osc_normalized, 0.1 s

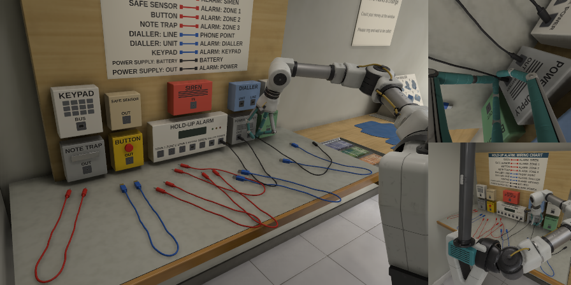R 709 -202 50, 34 -5 -94, 93 -13 34, 14, tips 0 -19 167, 8 -7 195, -7 -8 195. Base. Camera -26 717 495, 67 -63 -39, -67 -74 5

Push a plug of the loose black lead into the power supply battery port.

[-0.035, 0.004, -0.006, 0.000, 0.000, 0.000, 0.88, 0.000, 0.000, 0.000, 0.000, 0.000, 0.000, 0.000, 0.000, 0.000, 0.000, 0.000, 0.000]
